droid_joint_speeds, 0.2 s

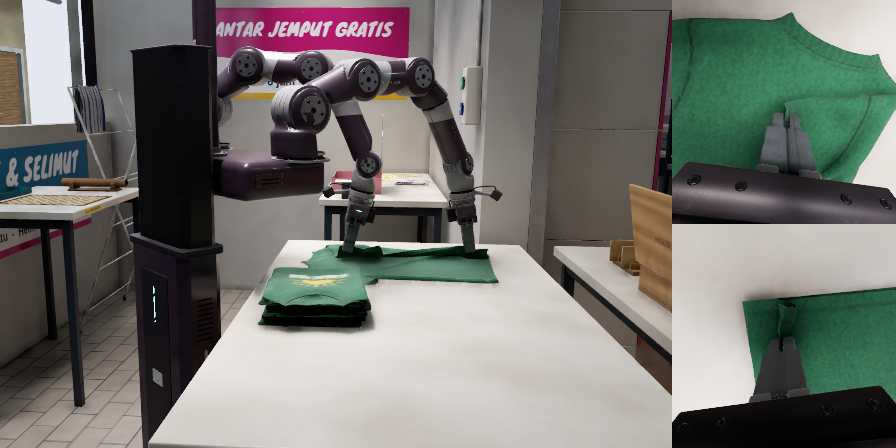R joints 10 65 8 77 -16 23 -129, 554 -299 37, 12 -13 -98, -72 -69 0, 2. L joints -51 48 32 76 1 37 8, 294 -104 43, -15 17 -97, 68 73 3, 4. Torso joints 772. Base. Camera -821 -1267 400, 67 72 -18, 74 -68 1

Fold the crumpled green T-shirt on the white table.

[0.01, 0.02, -0.01, -0.01, 0.06, 0.02, -0.07, 1.00, -0.03, 0.06, -0.01, -0.04, 0.01, 0.01, 0.03, 0.93, 0.000, 0.000, 0.000, 0.00]
